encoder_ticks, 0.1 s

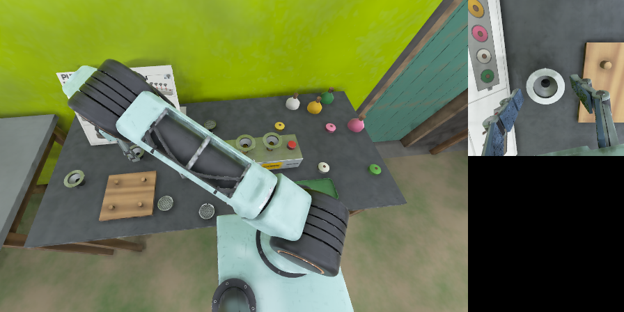R joints -59 63 -15 63 16 56 116, 429 502 873, 0 0 -100, -96 -29 0, 88. Torso joints 411. Base. Head -4 60. Camera -14 130 1530, 50 -4 -87, -8 -100 0
1374,2764,1876,2763,2232,2687,3368,88,411,0,0,2048,1997,2733

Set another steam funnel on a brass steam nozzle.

1374,2780,1878,2760,2235,2672,3368,88,411,0,0,2048,1997,2733
